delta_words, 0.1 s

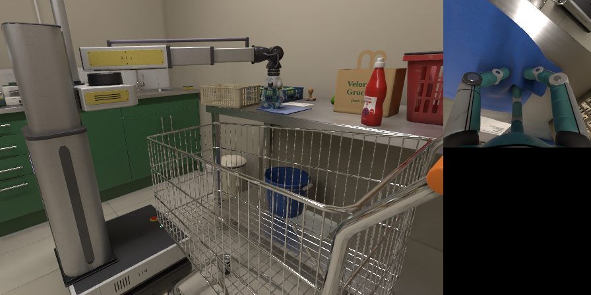R 249 195 1242, 0 100 0, -65 0 76, 28, tips 0 -24 145, 18 11 144, -19 11 144. Camera 1112, -1 31 95, 100 3 0

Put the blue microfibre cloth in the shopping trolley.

R right 0 open 5t500499501i503501502m498502502
